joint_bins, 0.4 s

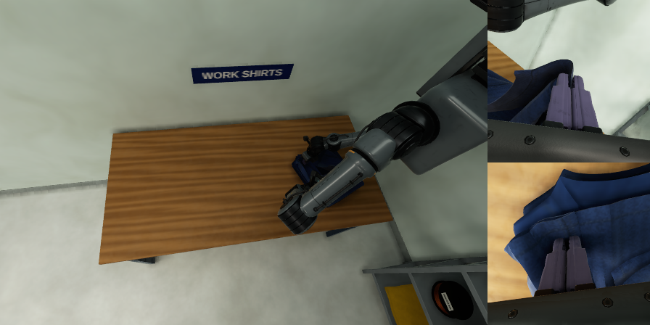R joints 5 -7 -57 58 0 -68 -123, 264 82 75, 0 -2 -100, -1 -100 2, 6. L joints -13 58 -63 98 -20 51 -166, 87 120 285, 3 -100 -1, -94 -3 35, 5. Torso joints 742. Base. Camera -27 792 1271, 35 -28 -89, -50 -86 8

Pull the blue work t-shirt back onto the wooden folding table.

129 127 128 126 128 128 128 22 128 128 128 128 128 128 128 16 128 128 128 128
